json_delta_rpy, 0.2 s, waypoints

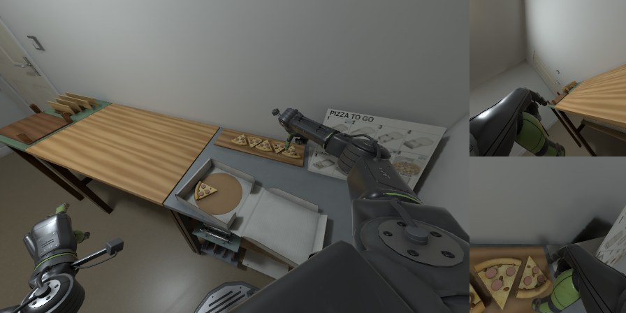R 528 -579 901, 0 0 -100, 5 -100 0, 49, tips 15 3 125, 15 91 125, 6 44 74, -10 40 66, -21 39 59. L 459 278 1002, 68 19 -71, -68 -18 -71, 57, tips 15 2 125, 15 -96 126, 6 -44 74, -10 -40 66, -21 -39 60. Base. Head -26 45. Camera 96 -36 1446, 64 -31 -71, -43 -90 0

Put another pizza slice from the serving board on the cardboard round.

{"right": {"position": {"x": 0.0, "y": -0.1, "z": -13.4}, "grip": 0.56, "thumb": {"thumb_x": 0.0, "thumb_y": -5.0, "thumb_z": -1.0}, "index": {"index_x": 0.0, "index_y": 5.0, "index_z": 0.0}, "middle": {"middle_x": 0.0, "middle_y": 0.0, "middle_z": 0.1}, "ring": {"ring_x": 0.0, "ring_y": -0.1, "ring_z": -0.1}, "little": {"little_x": -0.2, "little_y": 0.5, "little_z": -0.4}}, "left": {"position": {"x": 0.1, "y": -0.2, "z": 0.0}, "rotation": {"roll": -0.1, "pitch": 0.0, "yaw": 0.0}, "thumb": {"thumb_x": -0.1, "thumb_y": 0.0, "thumb_z": 0.0}, "index": {"index_x": -0.1, "index_y": 0.0, "index_z": 0.0}, "middle": {"middle_x": 0.0, "middle_y": 0.0, "middle_z": 0.1}, "ring": {"ring_x": 0.0, "ring_y": -0.3, "ring_z": -0.8}, "little": {"little_x": 0.1, "little_y": 0.0, "little_z": 0.1}}, "base": {"forward": 0.1, "left": 0.1, "turn_left": 0.0}, "head": {"pan": -0.1, "tilt": 0.0}}
